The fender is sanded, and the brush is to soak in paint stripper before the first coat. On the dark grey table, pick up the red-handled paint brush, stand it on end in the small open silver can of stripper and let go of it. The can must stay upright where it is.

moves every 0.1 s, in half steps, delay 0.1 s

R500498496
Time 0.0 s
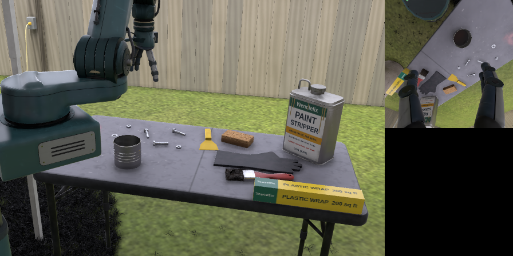C524 R468593558500600500441500580106t500437622i510562623m490562623e461515504

R504498496
R510498494500502500500t500501500i500499500m500499500
R522500493502506498500t500503501i500498501m500498501
R536500492502510496500t500510504i500492503m500492503
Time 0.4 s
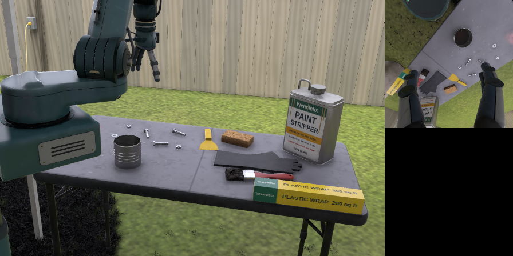C524 R471593557500600500442500582106t500438623i510562623m490562623e462515504

R553500489502512496500t500505502i500496501m500496501
R567500487502514494500t500518504i500486503m500486503
R577500486504518492500t500499497i500500498m500500498
R581500484504520492500t500497497i500504498m500504498
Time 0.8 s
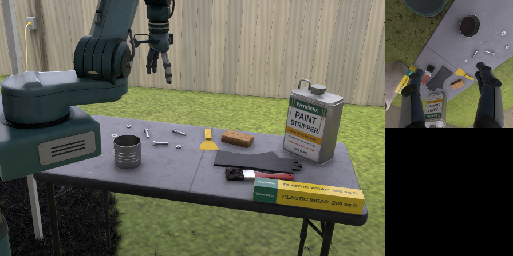C524 R484594556504600502451501587087t500450626i510552626m490552626e467516503

R583500484504520492500t500502500i500498500m500498500
R585500484504520492500t500499498i500500498m500500498
R583500484504520492500t500501499i500498499m500498499
R583498484504520492500t500499498i500500499m500500499
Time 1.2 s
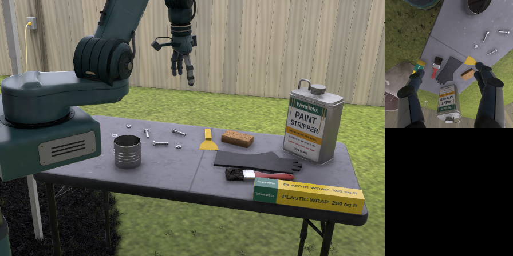C524 R505594553510599504466500594092t500447623i510553624m490553624e474518501

R583496484504520492500t500502499i500499499m500499499
R585498482504518492500t500511501i500492501m500492501
R585500482504518492500t500502500i500497500m500497500
R587498482504520492500t500502500i500498500m500498500
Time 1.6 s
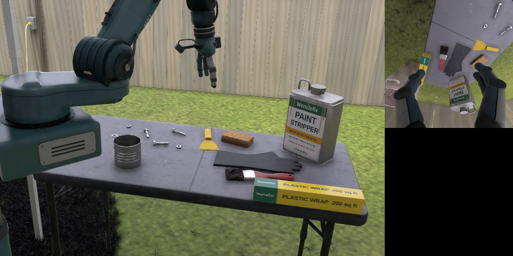C524 R521594550515599504478499598082t500453623i510549624m490549624e482522501

R583498484504520492500t500510501i500491501m500491501
R577502484502518492500t500500499i500498499m500498499
R567502485502516494500t500501499i500497499m500497499
R555500489504514494500t500503500i500497500m500497500
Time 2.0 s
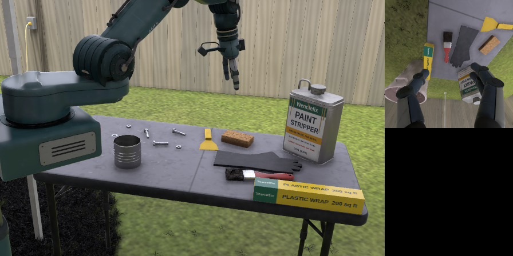C524 R538594547520598504492498600076t500455623i510545624m490545624e489528502

R538498492502510494500t500516499i500488500m500488500
R524498493t500503500i500496500m500496500
R512498497502502498500t500495499i500503499m500503499
hold
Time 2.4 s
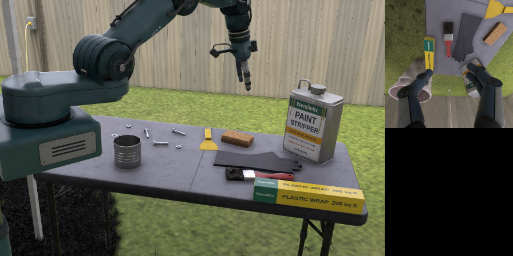C524 R544594547522597505497496600069t500458623i510541623m490541623e492530503

R500498496
hold
Ri500501500m500501500
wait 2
R498498494
hold
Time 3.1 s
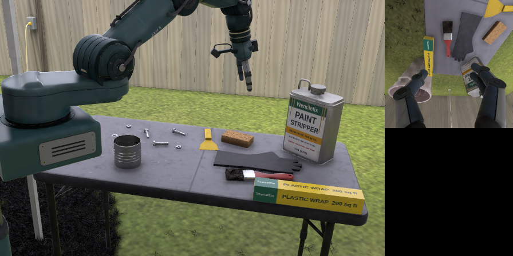C524 R544594547523597505497496600076t500454622i510545623m490545623e492530502

hold
hold
R498500498
R498508498e502516502
R498520496e502528502
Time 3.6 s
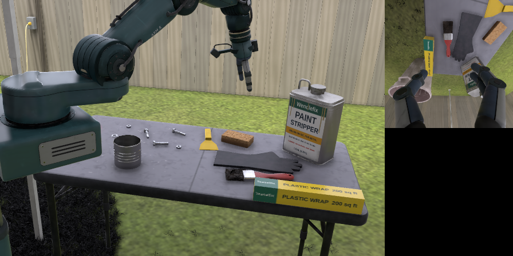C524 R544595546523597505497496600076t500454622i510545623m490545623e491531502

R500530496e502538500
R500538498e502544502
R498548496e502548502
R498556496e502552502
